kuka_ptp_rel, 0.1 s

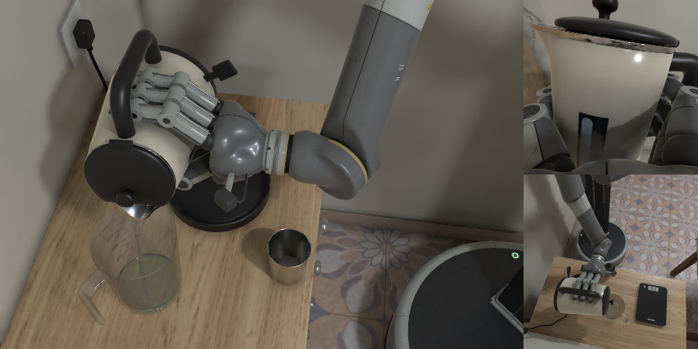R joints 61 68 28 106 25 -98 11, 636 -481 236, 70 -71 2, -10 -6 99, 127, tips 0 -88 173, 30 62 178, 0 63 178, -30 64 179. Torso joints 929. Camera 817 41 886, -34 -46 -82, -80 60 0

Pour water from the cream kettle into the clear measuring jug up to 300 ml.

PTP_REL {A1 -0.10, A2 -0.14, A3 -0.06, A4 0.09, A5 0.13, A6 0.02, A7 -0.26}
GRIP(112.3)
